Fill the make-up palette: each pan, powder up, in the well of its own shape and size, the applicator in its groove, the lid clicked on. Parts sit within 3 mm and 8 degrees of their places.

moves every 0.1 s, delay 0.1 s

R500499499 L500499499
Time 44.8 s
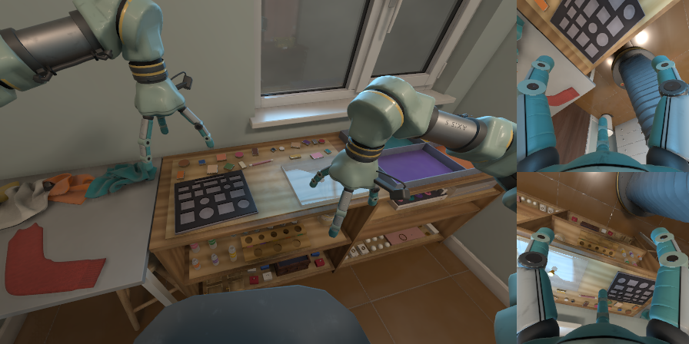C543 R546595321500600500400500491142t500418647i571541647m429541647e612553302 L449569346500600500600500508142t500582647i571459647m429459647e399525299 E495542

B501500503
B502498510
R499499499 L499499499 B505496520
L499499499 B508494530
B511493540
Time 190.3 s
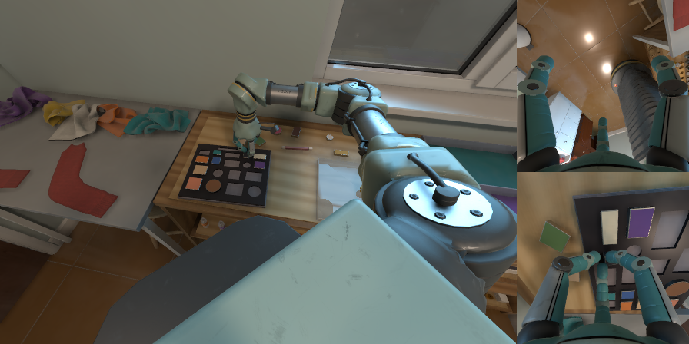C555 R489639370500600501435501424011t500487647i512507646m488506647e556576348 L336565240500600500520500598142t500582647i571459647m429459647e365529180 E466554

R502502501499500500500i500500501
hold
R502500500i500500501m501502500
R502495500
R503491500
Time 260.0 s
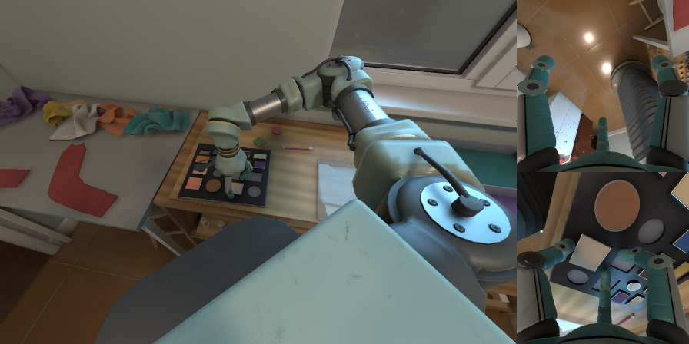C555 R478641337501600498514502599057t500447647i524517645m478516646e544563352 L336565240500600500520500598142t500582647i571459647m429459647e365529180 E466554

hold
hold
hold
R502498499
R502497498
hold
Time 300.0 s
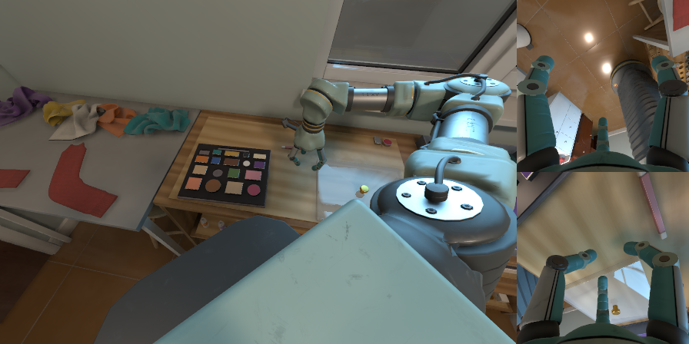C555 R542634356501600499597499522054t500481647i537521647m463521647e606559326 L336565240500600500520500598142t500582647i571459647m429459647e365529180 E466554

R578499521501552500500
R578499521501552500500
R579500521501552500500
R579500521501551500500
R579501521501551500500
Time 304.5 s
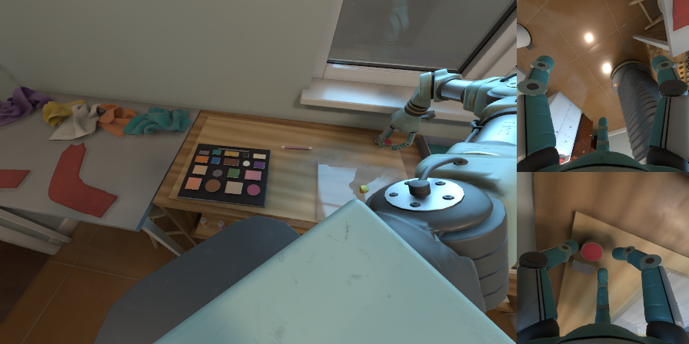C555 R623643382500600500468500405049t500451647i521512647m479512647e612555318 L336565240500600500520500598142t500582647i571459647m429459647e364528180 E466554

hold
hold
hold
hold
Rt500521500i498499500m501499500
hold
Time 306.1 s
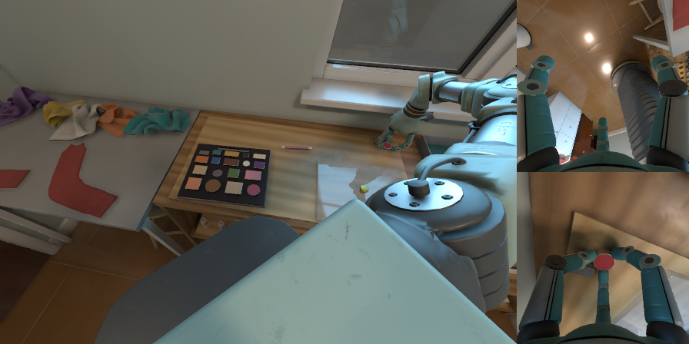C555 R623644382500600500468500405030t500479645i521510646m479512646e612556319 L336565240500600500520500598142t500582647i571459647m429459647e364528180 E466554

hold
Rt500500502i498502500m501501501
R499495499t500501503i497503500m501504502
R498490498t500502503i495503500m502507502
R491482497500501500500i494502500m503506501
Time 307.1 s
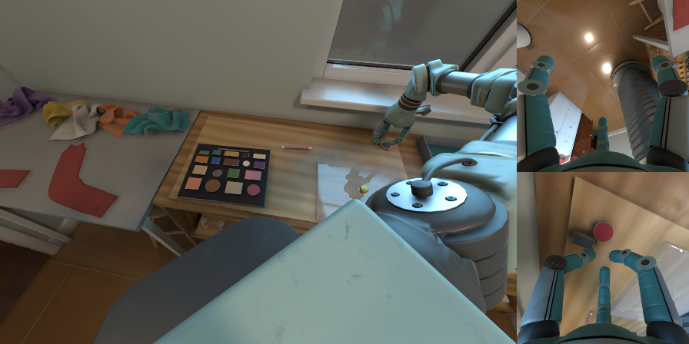C555 R608633379500600500466500406026t500478646i517510646m483512647e616549314 L336565240500600500520500598142t500582647i571459647m429459647e364528180 E466554

R418480481500505500500t500499500i503501500
R415484481500505500500m499500500
R414487481500504500500
R414490481500504501500
R414492481500505501500
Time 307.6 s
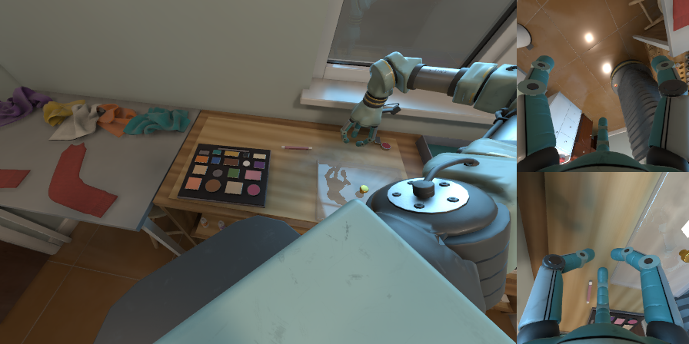C555 R574627372501600500460501408029t500477646i520511646m481511647e614551316 L336565241500600500520500598142t500582647i571459647m429459647e364528180 E466554

R414493481500505501500e473523533
R413495481500505500500e465525537
R413496482500504500500e459523540
R414498481500504500500
R414499481499504500500
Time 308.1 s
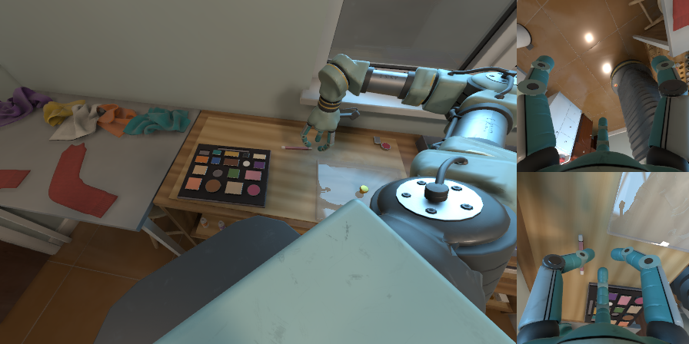C555 R540626365500600501454501411029t500477646i520511646m481511647e601560330 L336565240500600500520500598142t500582647i571459647m429459647e364529180 E466554

R414500481499504500500
R413501481500505501500
R414503481500505501500
R414504481500505501500
R415507481500504500500
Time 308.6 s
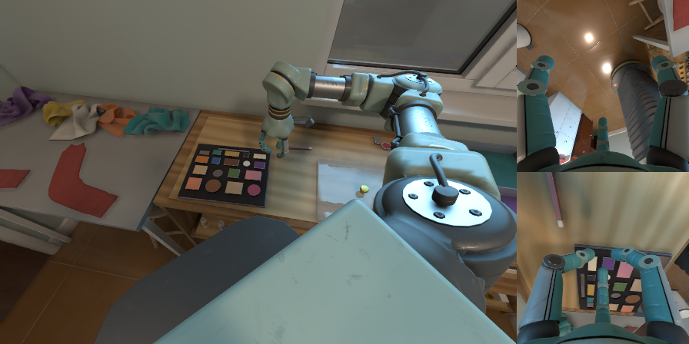C555 R505627358500600500448500415029t500477646i520511646m480511647e574569345 L336565240500600500520500598142t500582647i571459647m429459647e365529180 E466554

R415509481500504500500
R418512482500504500500
R423514483500504501500
R434517485500504501500
R447519487501504501500
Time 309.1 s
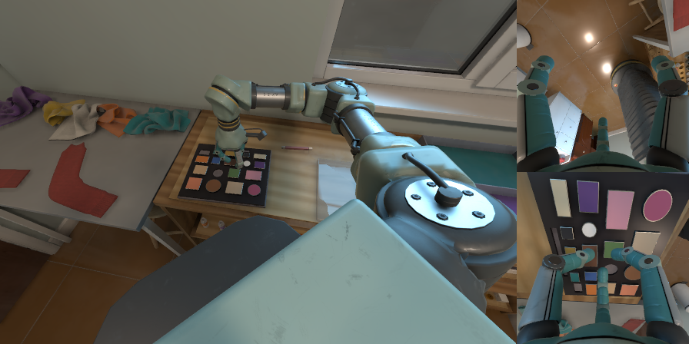C555 R473632351501600499443500418029t500477646i520511646m480511647e543577350 L336565240500600500520500598142t500582647i571459647m429459647e365529180 E466554

R464519491501504501500
R479516494
R490512497500502500500
R497506499
hold
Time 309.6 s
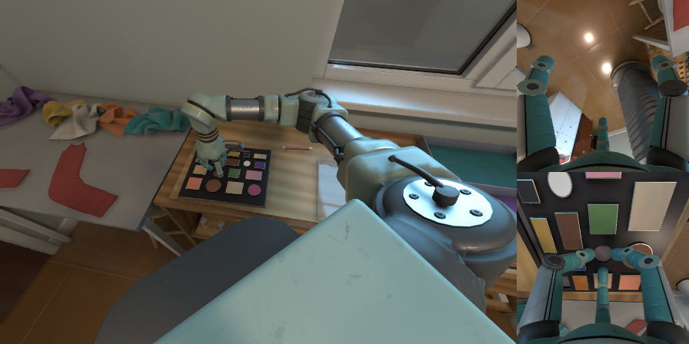C555 R463639349501600500440500420029t500477646i520511646m480511647e533581348 L337565240500600500520500598142t500582647i571459647m429459647e365529180 E466554

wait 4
R502499500
R503499501
hold
hold
hold
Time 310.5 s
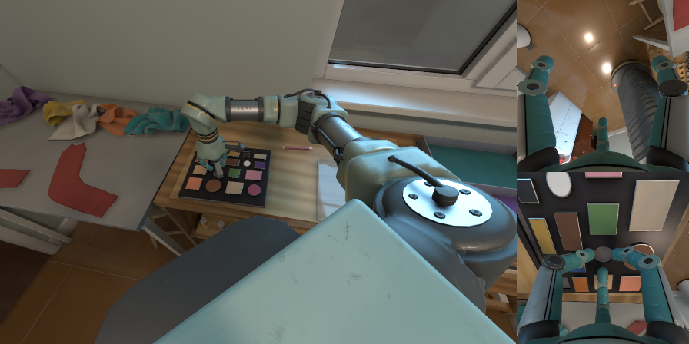C555 R463639349501600500440500420029t500477646i520511646m480511647e534581348 L336565240500600500520500598142t500582647i571459647m429459647e365529180 E466554

hold
R501496499
R503493500
R511489501500495501500
R522488504500489501500
R538488507500479501500
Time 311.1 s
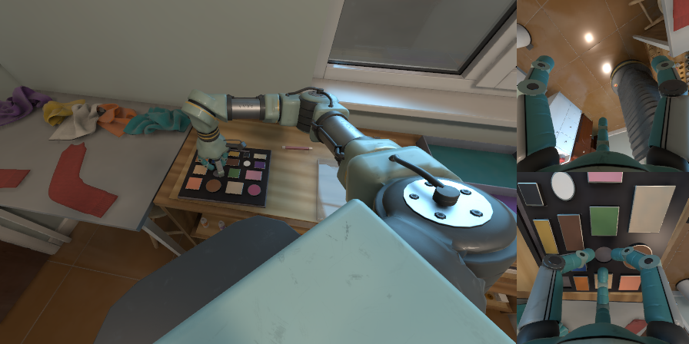C555 R465637349500600500443500418029t500477646i520511646m480511647e536580349 L336565240501600500520500598142t500582647i571459647m429459647e365529180 E466554

R552490510500471500500
R567491513500465500500
R577493515500463500500
R584494516500462500500
R587496516500462500500
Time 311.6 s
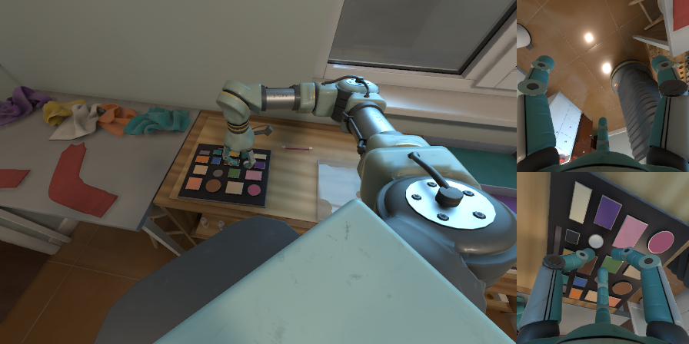C555 R491634355500600500485500401029t500477646i520511646m480511647e561572348 L336565240500600500520500598142t500582647i571459647m429459647e365529180 E466554

R588496516500462500500
R588498516499462500500
R587498516499462500500
R587499517500462500500
R587499516500462500500
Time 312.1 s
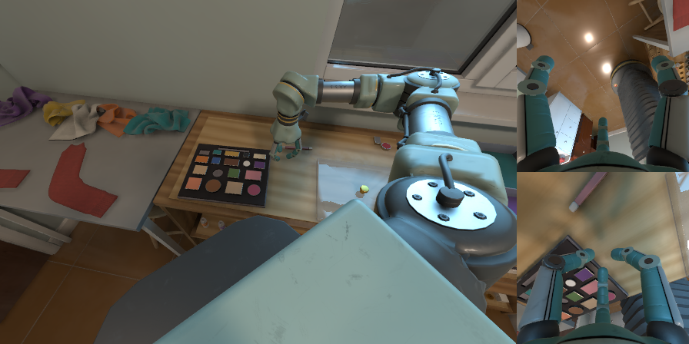C555 R525633362500600500537500407029t500477646i520511646m480511647e591563337 L336565240500600500520500598142t500582647i571459647m429459647e365529180 E466554

R587499517500462500500
R587499516500462500500
R587500516500462500500
R587501516501462500500
R587501516501462500500
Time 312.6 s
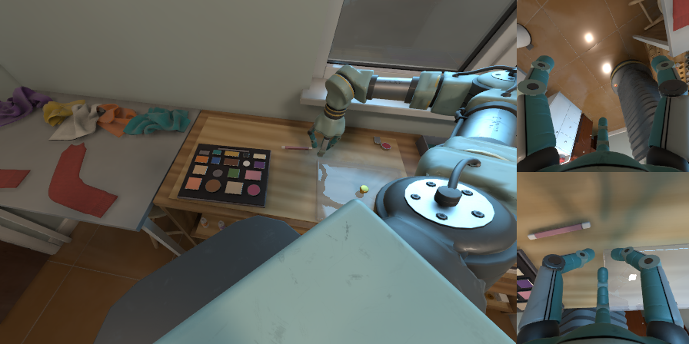C555 R559633369499600499578500438029t500477646i520511646m480511647e609555322 L336565240500600500520500598142t500582647i571459647m429459647e364529180 E466554

R587501517501462499500
R587501517500462499500
R587502516500462499500
R586503516500462500500
R581504515501461500500
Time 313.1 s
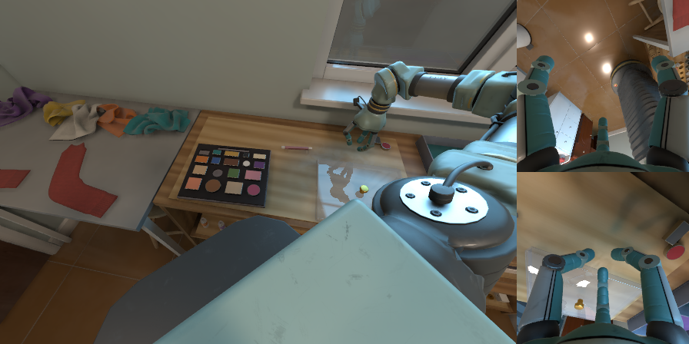C555 R594635376500600499599500485029t500477646i520511646m480511647e616551314 L336565240500600500520500598142t500582647i571459647m429459647e364529180 E466554

R575504514501461500500
R563504511501462500500
R552504509500465499500
R536504506500471499500
R523504504500479499500
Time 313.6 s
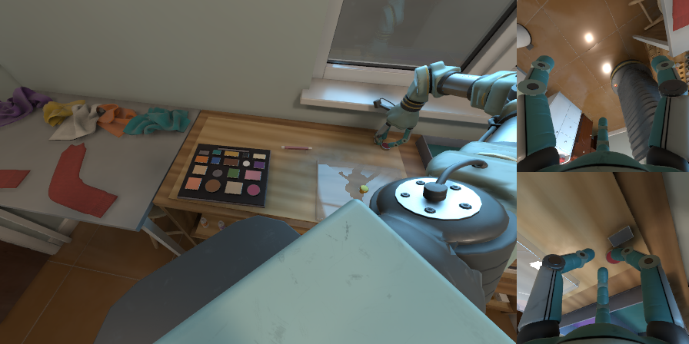C555 R619637381500600499594500534029t500477646i520511646m480511647e614552316 L336565240500600500520500598142t500582647i571459647m429459647e364529180 E466554

R512503501501487500500
hold
hold
hold
hold
hold
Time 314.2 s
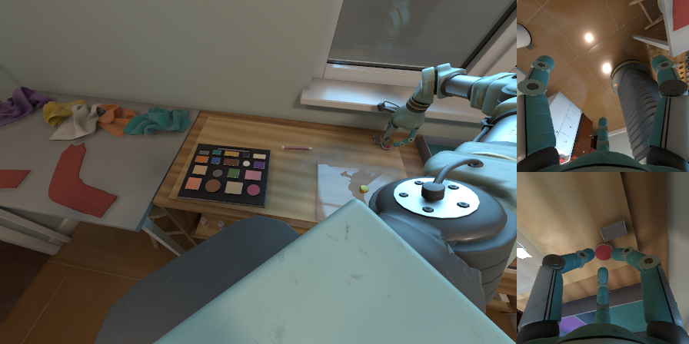C555 R622638381500600500590500544029t500477646i520511646m480511647e614553316 L336565240500600500520500598142t500582647i571459647m429459647e364529180 E466554

hold
R499498499
R498498498
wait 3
R500500500t500495500i504502500m496502500
R500502501t500494500i505503500m495503500
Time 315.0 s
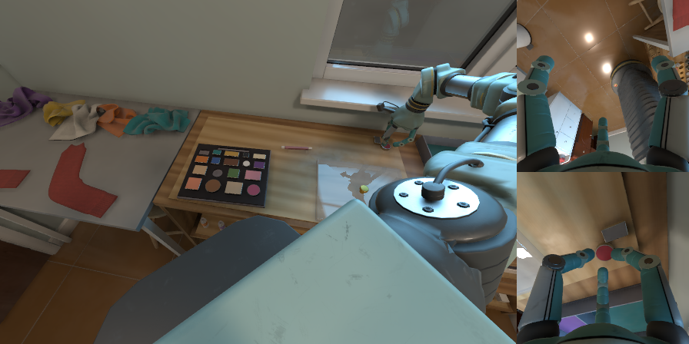C555 R621638381500600500590500544029t500477646i520511646m480511647e614553316 L336565240500600500520500598142t500582647i571459647m429459647e364529180 E466554

R501505501
R501507501
R501509500
R500510499
R500510499
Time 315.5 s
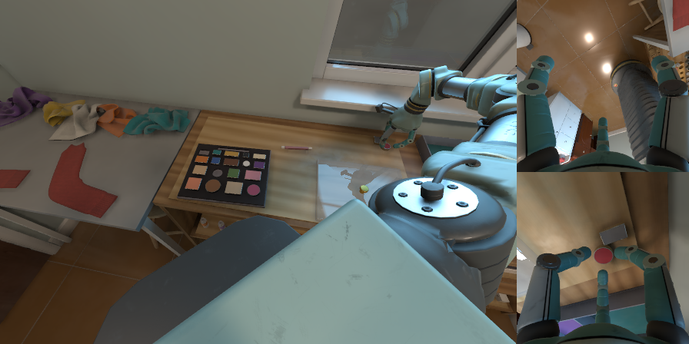C555 R622641382500600500590500544041t500472646i525514646m476514647e613554318 L336565240500600500520500598142t500582647i571459647m429459647e364529180 E466554

R500508499
R500505499
hold
hold
hold
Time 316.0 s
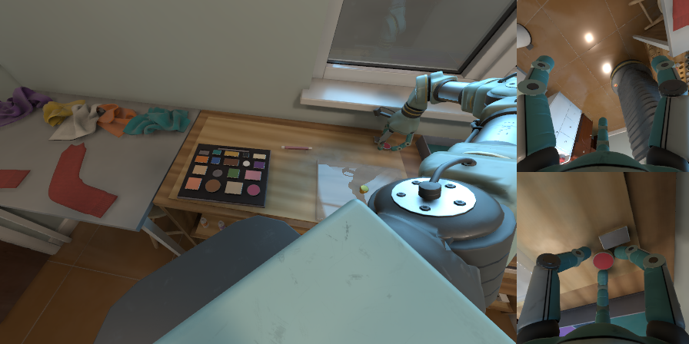C555 R622644382500600500590500544041t500472646i525514646m476514647e612555318 L336565240500600500520500598142t500582647i571459647m429459647e364529180 E466554

Rt500506500i495497500m505497500
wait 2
Ri498499500m502499500
Ri497499500m502499499
Rt500502500i496498500m503498499
Ri495498499m504498498
Rt500503500i495498499m505498498
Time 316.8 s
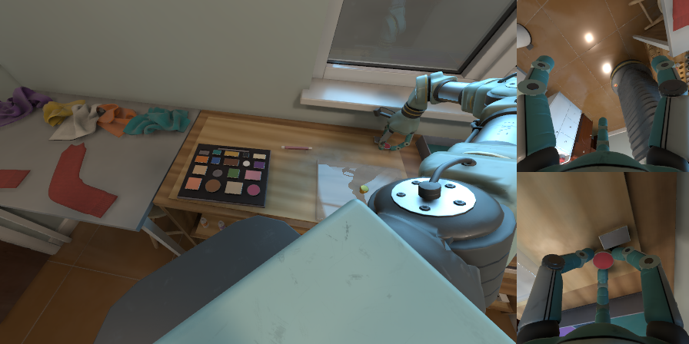C555 R622644382500600500590500544031t500477647i520512647m479512647e612555318 L336565240500600500520500598142t500582647i571459647m429459647e364529180 E466554

Ri495498498m506498498
Rt500503499i494497497m506498498
hold
hold
R498493499
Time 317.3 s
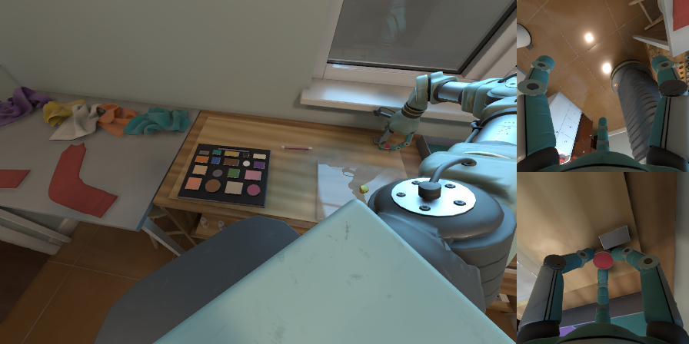C555 R622644382500600500590500544030t500477647i520511647m480512647e612555318 L336565240500600500520500598142t500582647i571459647m429459647e364529180 E466554

R495486498
R485478496500501500500
R472473493500502500500
R455471490500503500500
R439471487500503500500
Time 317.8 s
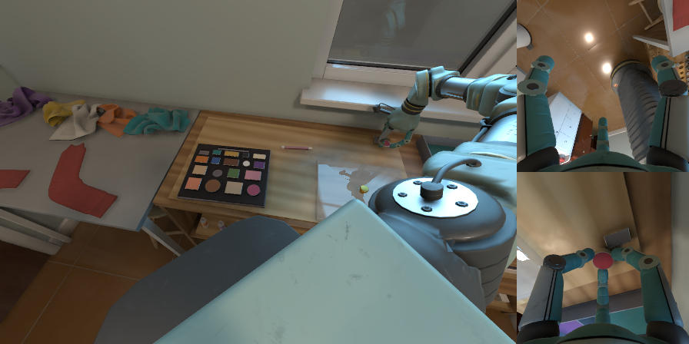C555 R616638381500600500590500543030t500477647i520511647m480512647e615552315 L336565240500600500520500598142t500582647i571459647m429459647e364529180 E466554

R427474484500504500500
R420478482500504500500
R417482481500505500500
R415486481499505500500
R415489481499505500500
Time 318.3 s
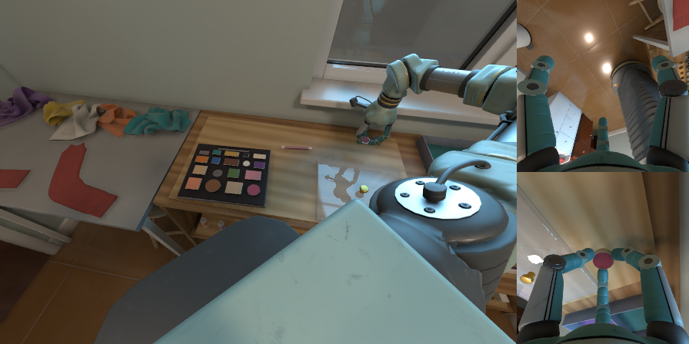C555 R587629375501600500592499538030t500477647i520511647m480512647e615550314 L336565240500600500520500598142t500582647i571459647m429459647e364529180 E466554

R415490481500504500500
R414492482500504501500e474515532 Le500500501
R414493482500504501500
R414495482500505501500
R414496481500505500500
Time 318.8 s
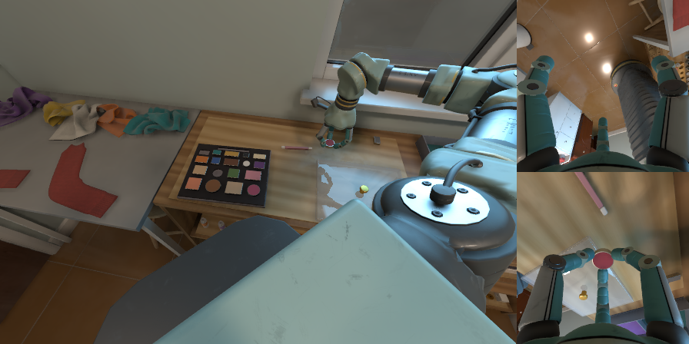C555 R552626368500600500595500533030t500477647i520511647m480512647e605556326 L336565240500600500520500598142t500582647i571459647m429459647e364529180 E466554

R414498481500505500500
R414499481500504500500
R415501481500504501500
R415502481500504501500
R415504481500504501500
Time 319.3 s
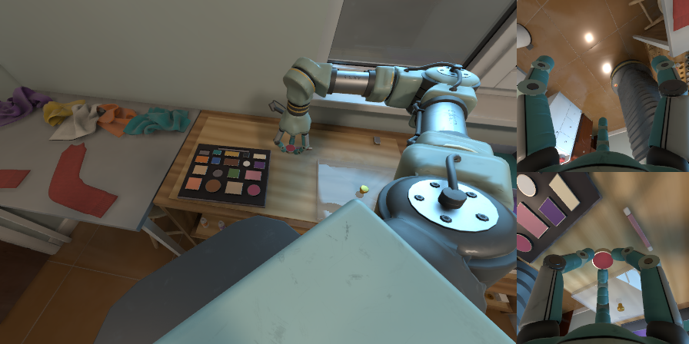C555 R518626360501600500596500527030t500477647i520511647m480512647e583564342 L336565240500600500520500598142t500582647i571459647m429459647e365529180 E466554

R414505481500504500500
R415508481500504500500
R416510481500505500500
R421513483500505501500
R428515484500505501500
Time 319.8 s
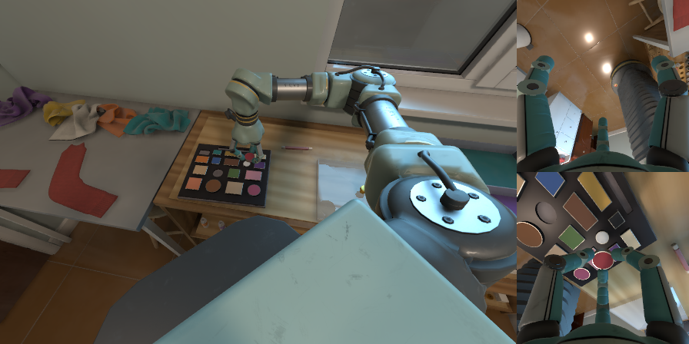C555 R484629353501600499598499521030t500477647i520511647m480511647e551570351 L336565240500600500520500598142t500582647i571459647m429459647e365529180 E466554

R442518487500504501500
R455519489500504501500
R472518493
R485515496501502501500
hold
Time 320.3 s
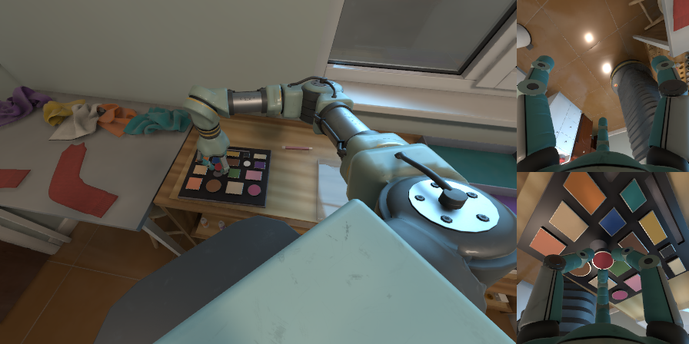C555 R463637349500600499599500515030t500477647i520511647m480511647e533576349 L336565240501600500520500598142t500582647i571459647m429459647e365529180 E466554

R499504499
hold
R501499500500500500500
R501499500
hold
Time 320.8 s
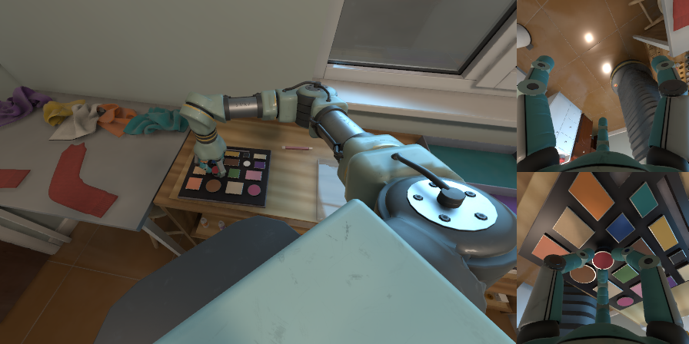C555 R462639348500600500599500515030t500477647i520511647m480511647e533577349 L336565240500600500520500598142t500582647i571459647m429459647e365529180 E466554

hold
hold
hold
R503499500
hold
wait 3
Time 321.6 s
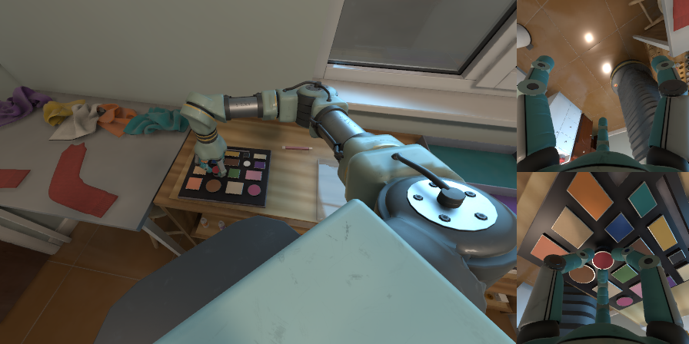C555 R462639349500600500599500515030t500477647i520511647m480511647e533577349 L336565240500600500520500598142t500582647i571459647m429459647e365529180 E466554

R502499500500500502500
R503500500500501503500
R503502500
R503503500500500502500
R502503500
R501503500
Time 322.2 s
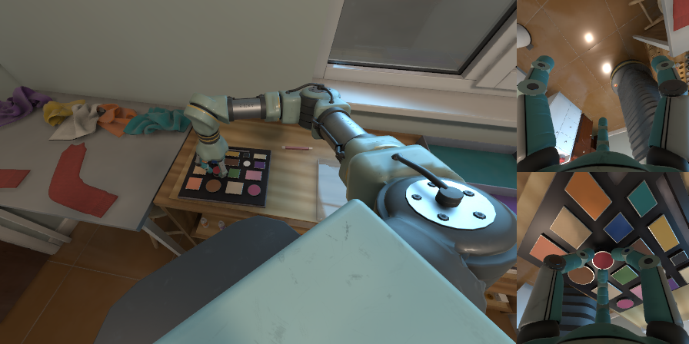C555 R463640349497600500599503514030t500477647i520511647m480511647e535578349 L336565240500600500520500598142t500582647i571459647m429459647e365529180 E466554

R501503499
R501503499
hold
hold
hold
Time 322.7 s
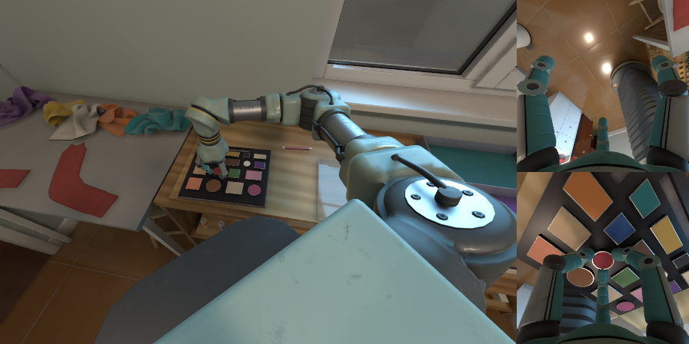C555 R463641349497600500599503514030t500477647i520511647m480511647e535579349 L336565240500600500520500598142t500582647i571459647m429459647e365529180 E466554

Rt500493500i502501500m498501500
Rt500488499i504502500m496502500
Rt500485498i505503500m495503500
Rt500494499i505503500m495503500
Rt500503501
Rt500510502i500501501m499501501
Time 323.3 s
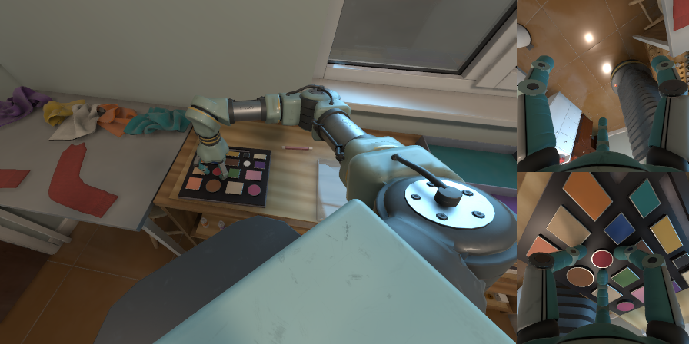C555 R463641349497600500599503514045t500466646i525514646m475514646e535579349 L336565240500600500520500598142t500582647i571459647m429459647e365529180 E466554

Ri497499501m503499501
Ri494498501m506497501
Ri491496501m509496501
Ri491496500m510495500
Ri493496499m507496499
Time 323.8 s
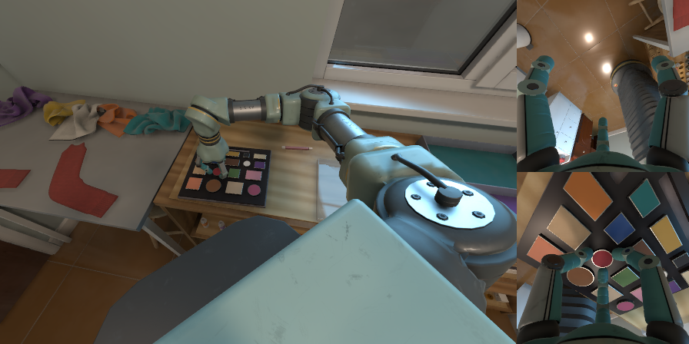C555 R463641349497600500599503514030t500475647i519512648m481511648e535579349 L336565240500600500520500598142t500582647i571459647m429459647e365529180 E466554

Ri497497497m504497497
Ri501499497m499500497
Ri506502498m494503498
R500497500i508503498m492505498
R501492500i507504498m492505498
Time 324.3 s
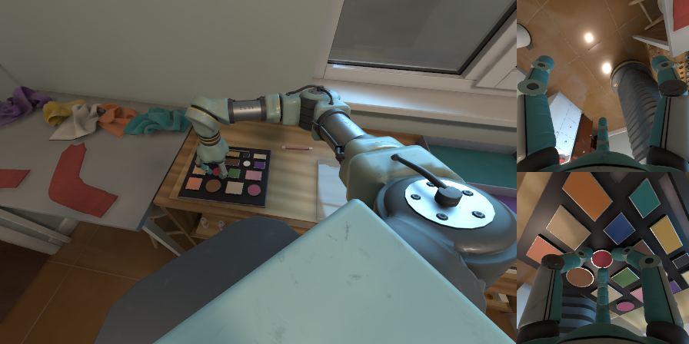C555 R463641349497600500599503514035t500475647i523512646m477513646e535579349 L336565240501600500520500598142t500582647i571459647m429459647e365529180 E466554

R506487501500502500500i501501500m499501500
R515485502500506500500i498500501m502499501
R529486505500512500500i497499502m503498502
R543488507500518500500
R558491510500523500500
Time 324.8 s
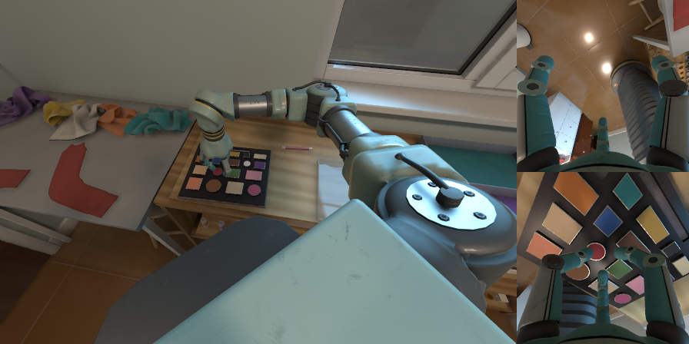C555 R469637350497600500600503504037t500475647i523513646m476514646e542576350 L336565240501600500520500598142t500582647i571459647m429459647e365529180 E466554

R569492512499526500500
R578494514499527500500
R582495514499527499500
R583496515500527499500
R583497514500527499500
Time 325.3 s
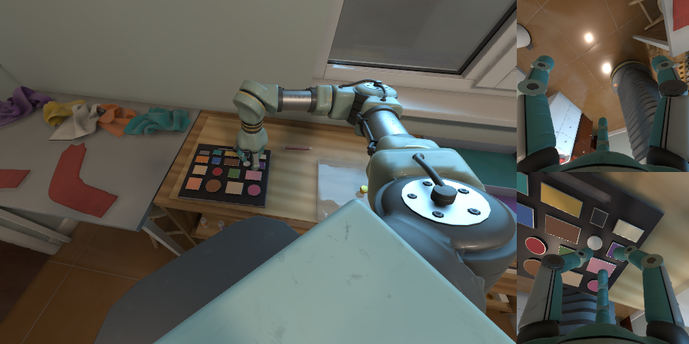C555 R499634356497600500595503468036t500475647i523513647m477513647e570574345 L336565240500600500520500598142t500582647i571459647m429459647e365529180 E466554

R583498514500527499500
R583498515500527499500
R582498515500527500500
R582498515500527500500
R583499515500527500500
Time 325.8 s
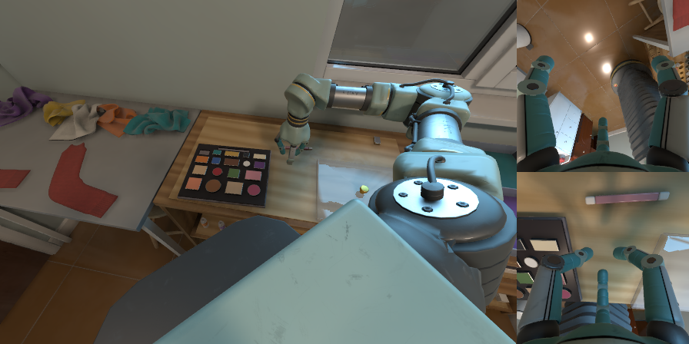C555 R531634362498600501576502435036t500475647i523513647m477513647e597566333 L336565240500600500520500598142t500582647i571459647m429459647e365529180 E466554

R583499515500527499500
R583500515500527499500
R582500514500527499500
R582501514500527500500
R582501514500527500500
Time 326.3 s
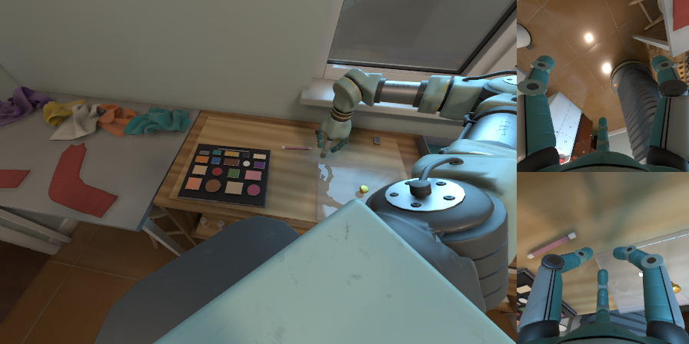C555 R564635368499600501547501412036t500475647i523513647m477513647e612554319 L336565240500600500520500598142t500582647i571459647m429459647e364529180 E466554

R583502515500527500500
R583502515500527500500
R580503514500527500500
R575503513500527500500
R566504511500527499500
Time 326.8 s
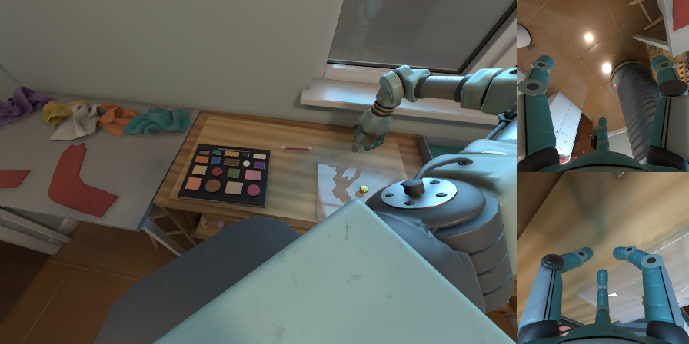C555 R596636375499600500511501401036t500475647i523513647m477513647e616547313 L336565240500600500520500598142t500582647i571459647m429459647e364529180 E466554

R555504509500526499500
R541504507500523499500
R528505504500518500500
R517504502500512500500
R508502500
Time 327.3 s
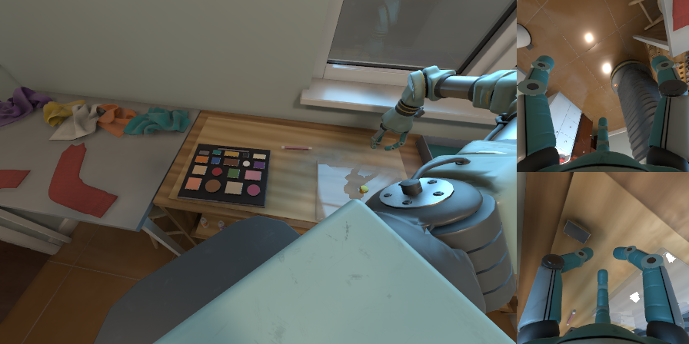C555 R613639378499600500481500402036t500475647i523513647m477513647e616549314 L336565240500600500520500598142t500582647i571459647m429459647e364529180 E466554

hold
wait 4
R499498498
hold
hold
hold
